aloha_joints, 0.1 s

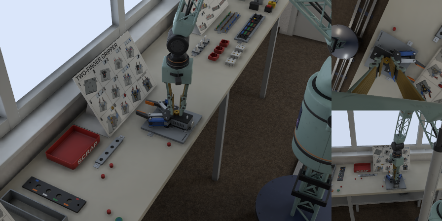R joints -23 42 123 0 15 -87, 614 250 890, 0 0 -100, 94 34 0, 23. Torso joints 192. Base. Camera -1 1554 2105, 35 -68 -65, -89 -46 0
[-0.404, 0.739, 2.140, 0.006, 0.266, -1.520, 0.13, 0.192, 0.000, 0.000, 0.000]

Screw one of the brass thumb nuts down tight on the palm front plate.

[-0.403, 0.739, 2.138, 0.010, 0.267, -1.158, 0.07, 0.192, 0.000, 0.000, 0.000]
